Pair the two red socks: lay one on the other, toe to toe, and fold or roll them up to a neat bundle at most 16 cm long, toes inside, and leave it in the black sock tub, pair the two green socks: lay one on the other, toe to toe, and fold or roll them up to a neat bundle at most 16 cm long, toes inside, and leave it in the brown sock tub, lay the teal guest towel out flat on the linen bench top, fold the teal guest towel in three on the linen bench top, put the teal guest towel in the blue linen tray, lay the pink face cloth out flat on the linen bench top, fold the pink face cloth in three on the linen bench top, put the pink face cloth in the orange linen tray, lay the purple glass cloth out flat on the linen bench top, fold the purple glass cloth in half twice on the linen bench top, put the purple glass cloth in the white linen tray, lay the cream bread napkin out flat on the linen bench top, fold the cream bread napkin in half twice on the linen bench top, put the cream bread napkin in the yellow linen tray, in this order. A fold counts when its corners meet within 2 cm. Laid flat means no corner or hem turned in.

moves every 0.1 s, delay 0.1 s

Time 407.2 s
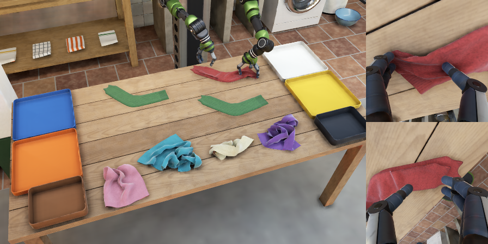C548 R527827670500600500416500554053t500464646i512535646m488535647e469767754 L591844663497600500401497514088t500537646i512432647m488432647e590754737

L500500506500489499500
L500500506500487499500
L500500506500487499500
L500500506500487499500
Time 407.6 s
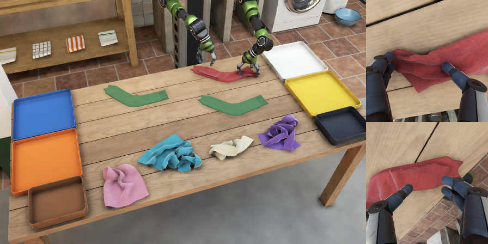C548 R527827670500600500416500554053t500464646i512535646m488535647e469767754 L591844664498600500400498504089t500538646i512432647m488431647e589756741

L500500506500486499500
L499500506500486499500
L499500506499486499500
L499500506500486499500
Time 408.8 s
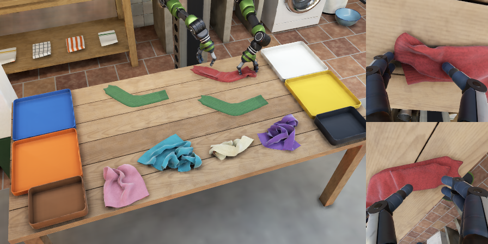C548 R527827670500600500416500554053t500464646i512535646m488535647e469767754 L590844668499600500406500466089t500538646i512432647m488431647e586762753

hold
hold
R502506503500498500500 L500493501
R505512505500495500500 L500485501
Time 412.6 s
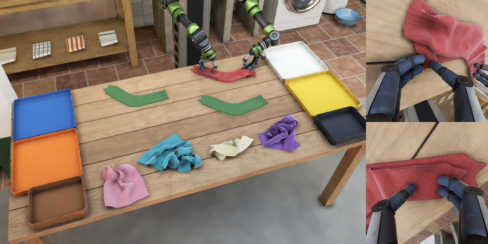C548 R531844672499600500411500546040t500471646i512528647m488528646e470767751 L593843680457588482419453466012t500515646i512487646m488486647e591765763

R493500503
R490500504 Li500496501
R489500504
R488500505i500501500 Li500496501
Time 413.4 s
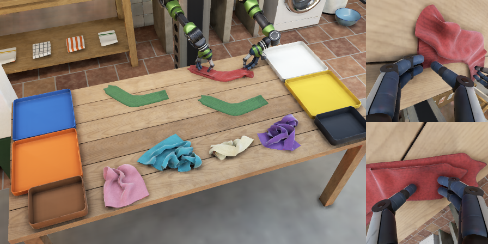C548 R525844675499600500411500546039t500471646i512528646m488528647e468767755 L593843680457588482419453466013t500516646i512486646m488486647e591765763

Rm500500499
R497500501t500500499 Li500495502
hold
Rm500501500
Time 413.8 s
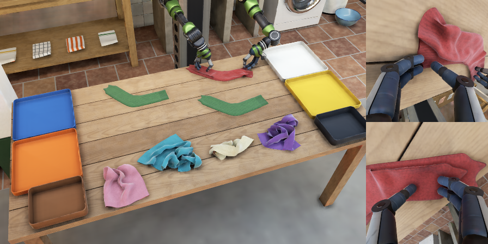C548 R524844675499600500411500546039t500471645i512528646m488527646e468766757 L593843680457588482419453466013t500516646i512486646m488486647e591765763

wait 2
Rt500500501
Ri500501501m500501501 L500501500
Rm500502501 L502502500i500494502
R500500500 L505502499
L508502499
L511502499i500493502
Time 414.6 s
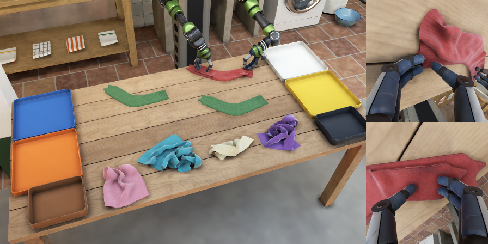C548 R524844675499600500411500546040t500471646i512528647m488528647e468766757 L593843680457588482419453466012t500516646i512487646m488486647e592764762

L512502499
L513501498i500492502
Rt500499500 L513501498i500491503
Rm500501500 L514501498i500490503
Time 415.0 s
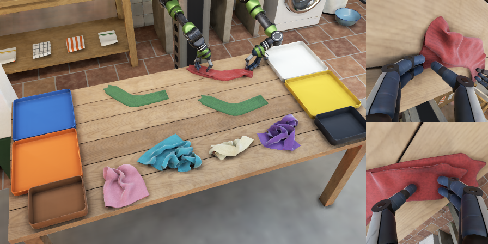C548 R524844675499600500411500546040t500471646i512528647m488528647e468766756 L597844679456588481419453466011t500516646i512488646m488486646e594763760

Ri500500499m500501500 L514501498m500498500
Rm500500501 L514501498i500489503
Rm500500501 L512501498i500492502
Ri500501500m500499500 L511501499
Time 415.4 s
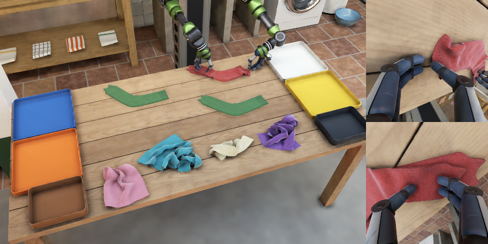C548 R524844675499600500411500546040t500471646i512527646m488529647e468766756 L601844678456588482419453466012t500516646i512486646m488486646e597762757

L509501499i500492502m500498501
L506501500
Rt500501500 Li500491503
Ri500501501
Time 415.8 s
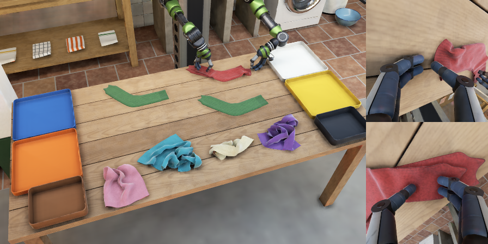C548 R524844675499600500411500546040t500471646i512527646m488528647e468766756 L604844678457588482419453466013t500516646i512486646m488486646e599761755

Lm500497501
Ri500501501
hold
Rm500500499
R499496501 L500498501t500508500i500482502m500488501
R499491501 L500492501t500517500i500471500m500477500
R497484502i500501500 L500483500501501499500t500518500i500465499m500471499
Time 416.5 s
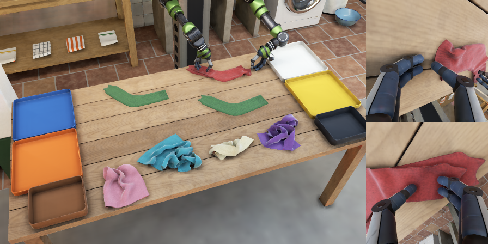C548 R524844675499600500411500546039t500471646i512528647m488528646e468766757 L605843677457588481419453466016t500517646i512484647m488484646e599761755

R495479502 L500474501501501497500i500468498m500474499
R490478505500499500500i500500499m500500501 L498468500503500494500i500478498m500489499
R483480508500498500500 L497463499505500489500i500503500m500503500
R476484511 L495464498506500485500t500501500i500514501m500509501
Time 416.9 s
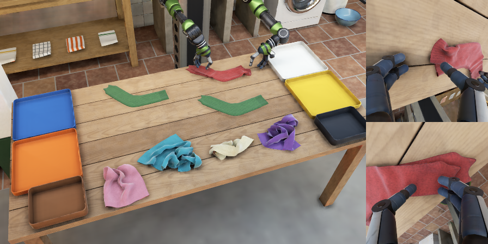C548 R522838675499600500411500546040t500471646i512528647m488528646e467766759 L605837677459590483417456466064t500534646i512450645m488456646e596763759

R471489514500498500500 L494466498506500484500i500516501
R472493514500498500500 L494472498505500486500
R477496512 L496480498504500489500i500505500m500502500
R484497508 L497487499503500493500
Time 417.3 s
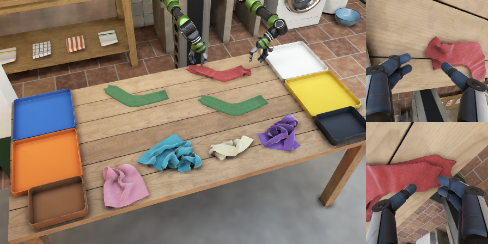C548 R514834679500600500410500544039t500471646i512528646m488528647e467764766 L604826677474596489411472463054t500535646i512463646m488465647e591765763

hold
hold
hold
R499500502
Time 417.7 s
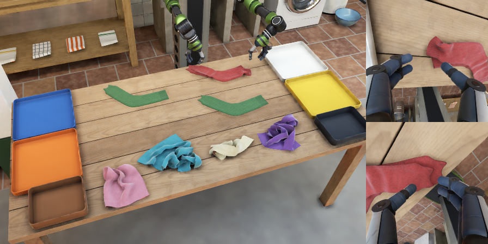C548 R510833681500600500410500543039t500471646i512528646m488528647e468763769 L603823676480598492410479463053t500535646i512465646m488465647e590765763

hold
hold
hold
R497502500499499499500t500504500i500497501m500495500
R494504500499500498500t500505500i500496501m500494500
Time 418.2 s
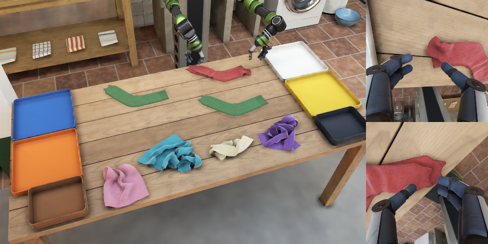C548 R510833681500600500410500543039t500471646i512528646m488528647e467763769 L603823676480598492410479463053t500535646i512465646m488465647e590765763

R490508500498500497500t500505500i500495500m500494500
R488511500498500496500t500505500i500494500m500495500
R488515500497500495500t500501500i500499500m500499500
R490516500497500495500t500508497i500493498m500493498
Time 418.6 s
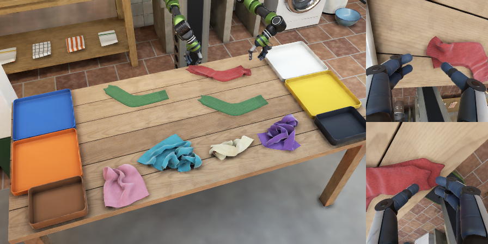C548 R508835681502600498410503543028t500477646i512523647m488521647e469763771 L603823676480598492410479463053t500535646i512465646m488465647e590765763

R494517500t500502500i500497500m500499500
R497518500499500498500t500508498i500493498m500494498
R499516500t500513496i500490497m500489497
R499512500t500498501i500501501m500501501
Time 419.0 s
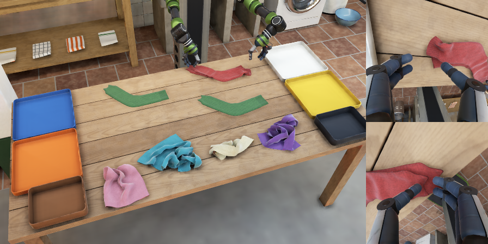C548 R505841680507600496410508543019t500482644i512519646m488518646e472763772 L603823676480598492410479463053t500535646i512465646m488465647e590765763

R499507501
Rm500507502
hold
Ri500501500
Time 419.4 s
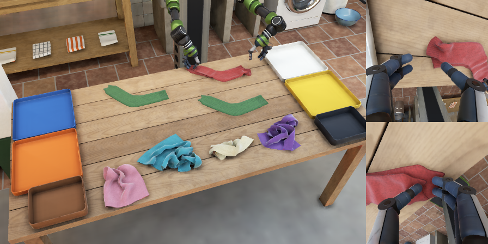C548 R505844680507600496410508543019t500481645i512518647m488517647e472763771 L603823676480598492410479463053t500535646i512465646m488465647e590765763

Rm500502500
Rt500499500i500501500
Rm500502500
Rt500504500i500496500m500497500
R500501501m500496500
R500501501501500501500t500505500i500495500
Rt500505500i500495500m500496500
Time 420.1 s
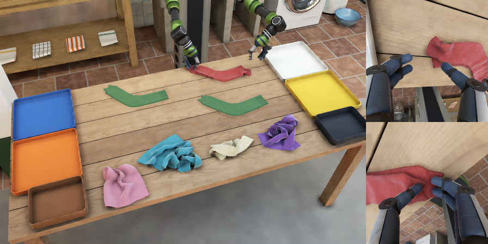C548 R505844680507600496410508543015t500483645i512516646m488516646e472763771 L603823676480598492410479463053t500535646i512465646m488465647e590765763

Rt500505500i500495500m500496500
R499501500500500501500t500505500i500495500m500496500
Rt500505500i500495500m500496500
Rt500505500i500495500m500496500
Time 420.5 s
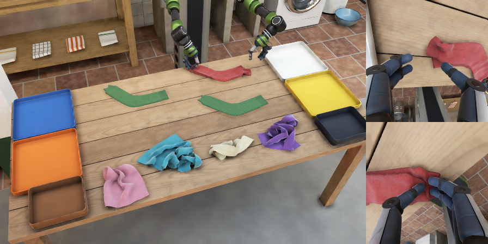C548 R505844680506600497410507543006t500488645i512510647m488512646e472763770 L603823676480598492410479463053t500535646i512465646m488465647e590765763

Rt500505500i500495500m500496500
Rt500505500i500495500m500496500
Rt500505500i500495500m500496500
Rt500501500i500494500m500495500
Rm500495500
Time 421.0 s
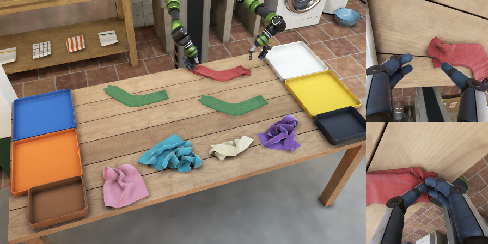C548 R505844680506600497410507543000t500493646i512506648m488507647e472763770 L603823676480598492410479463053t500535646i512465646m488465647e590765763

Rm500495500
Rt500503499i500496498m500499499
Rt500507497i500494497m500497498
R500501501t500510496i500492496m500495497
R500498501t500509496
R500494501501500502500
R502489500502500504500i500491496
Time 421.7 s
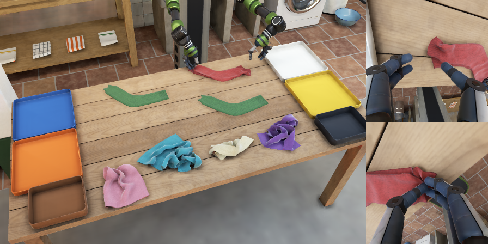C548 R505844680506600497410506543000t500493646i512504648m488503646e472763770 L603823676480598492410479463053t500535646i512465646m488465647e590765763

R503484499503500506500
R505482498503500508500
R507482497504500509500
R507485497504500508500
